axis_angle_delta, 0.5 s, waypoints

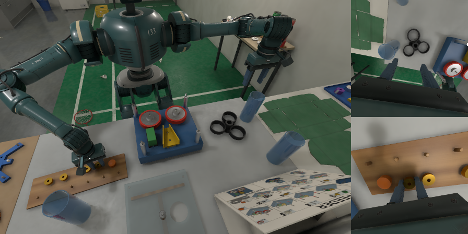R 436 -299 20, 0 0 -100, 8 -100 0, 27. L 416 412 292, 0 0 -100, -7 -100 0, 60. Base. Camera 826 -76 693, -62 22 -76, 32 95 1

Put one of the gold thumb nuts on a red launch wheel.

right position: 0.0 0.0 1.6; rotation: 0.77 -0.34 -0.54 0.4; gripper: 2.2
left position: 0.1 0.0 -0.1; rotation: 0.21 -0.03 0.98 0.6
base: 0.0 0.0 0.0
